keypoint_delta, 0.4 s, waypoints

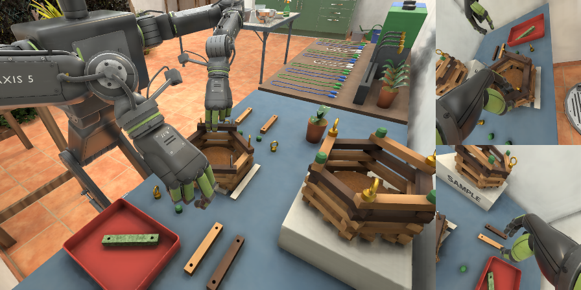R -59 321 270, -1 100 0, 83 1 -55, 33, tips 15 23 124, 24 71 125, 6 71 125, -10 40 66, -21 39 59. L -29 381 580, -6 100 0, 0 0 100, 14, tips 15 -30 124, 24 -57 126, 6 -59 125, -10 -43 56, -22 -42 51. Base. Camera 482, -2 62 78, 100 3 0

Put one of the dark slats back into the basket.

R500500500t500501500i500500500m500499500r500500500l500500500 L500502500500501487500501514t501489497i498508497m500503499r500500500l500500500 B500500500
